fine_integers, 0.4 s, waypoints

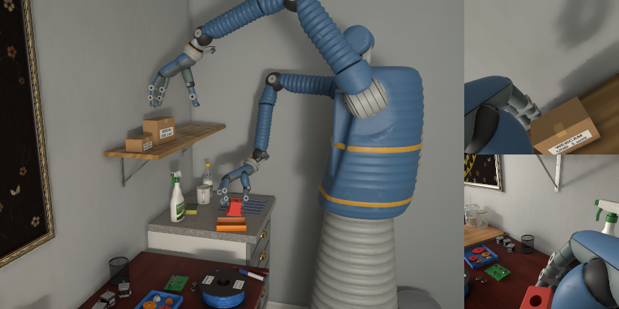R 603 -42 996, -12 51 -85, 89 44 14, 52, tips 27 36 198, 37 114 200, 7 114 200, -22 109 194. L 824 144 1512, 0 0 -100, -100 0 0, 154, tips 26 17 196, 37 -167 198, 7 -168 200, -22 -169 194. Camera 128 1709 1637, 26 -94 -21, -96 -27 0
60323,-4231,99628,-13809,-23301,-5472,5226,2665,3566,19763,3732,11361,19973,733,11402,19994,-2189,10901,19405,82448,14417,151191,-22219,22208,33,15360,2642,1728,19639,3709,-16705,19850,707,-16767,19956,-2207,-16854,19367

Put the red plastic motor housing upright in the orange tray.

61276,-1710,98760,-14871,-20783,-5622,3746,2751,4690,19580,3710,10726,19866,669,10960,19867,-2192,10938,19409,82459,14472,151176,-22214,22216,48,15360,2640,1728,19639,3711,-16705,19850,707,-16767,19956,-2208,-16854,19367
